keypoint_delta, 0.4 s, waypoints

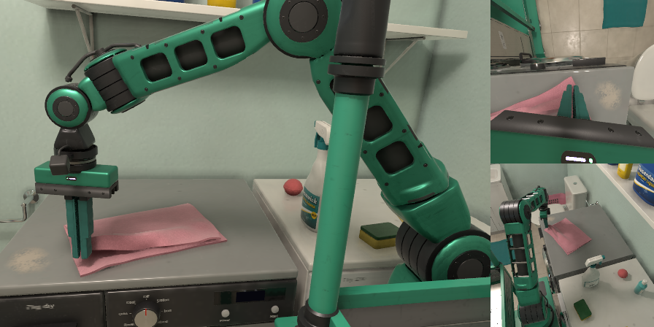R -284 373 615, -1 100 0, -100 -1 1, 4. Camera 1266, 2 28 96, 100 -7 0

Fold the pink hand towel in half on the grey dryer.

R499497500505500500496500500
